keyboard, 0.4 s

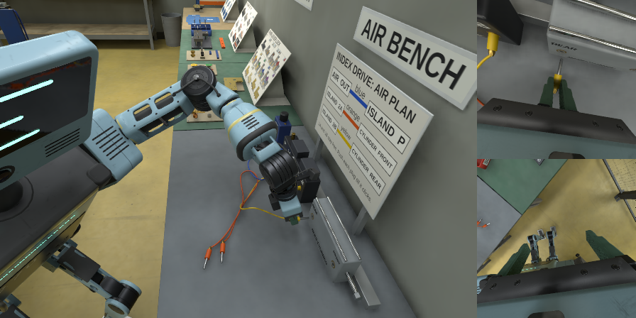R -257 295 -22, 0 100 0, -39 0 -92, 110. L 181 615 487, 34 94 6, 14 1 -99, 12. Base. Camera 672, 3 64 77, 100 -4 0

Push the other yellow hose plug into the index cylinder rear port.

L> d11 r1 w5 x12
